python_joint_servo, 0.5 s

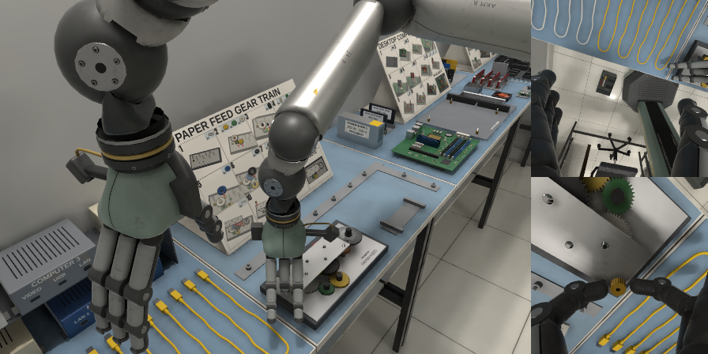R joints 104 -8 -123 87 -56 16 69, 480 80 855, 0 0 -100, -45 89 0, 21, tips 0 -20 129, 23 98 133, 0 18 131, -23 102 129. L joints -18 145 19 113 -56 42 -125, 474 341 1120, 0 0 -100, 0 -100 0, 126, tips 0 76 145, 23 -74 147, 0 -74 147, -23 -74 147. Torso joints 725. Base. Camera 233 533 1426, 44 -71 -55, -87 -49 -5
right.servo_j([1.821, -0.140, -2.144, 1.513, -0.975, 0.278, 1.197])
right.gripper.move(0.021)
right.move_thumb(0.000, -0.020, 0.129)
right.move_index(0.023, 0.098, 0.133)
right.move_middle(0.000, 0.018, 0.131)
right.move_ring(-0.023, 0.102, 0.129)
left.servo_j([-0.313, 2.534, 0.323, 1.971, -0.975, 0.737, -2.181])
left.gripper.move(0.126)
left.move_thumb(0.000, 0.076, 0.145)
left.move_index(0.023, -0.074, 0.147)
left.move_middle(0.000, -0.074, 0.147)
left.move_ring(-0.023, -0.074, 0.147)
torso.move(0.725)
base.move(0.000, 0.000, 0.000)

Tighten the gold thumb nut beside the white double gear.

right.servo_j([1.848, -0.149, -2.179, 1.531, -0.927, 0.298, 0.338])
right.move_index(0.023, 0.103, 0.129)
right.move_ring(-0.023, 0.102, 0.130)
left.servo_j([-0.314, 2.533, 0.323, 1.971, -0.975, 0.735, -2.180])
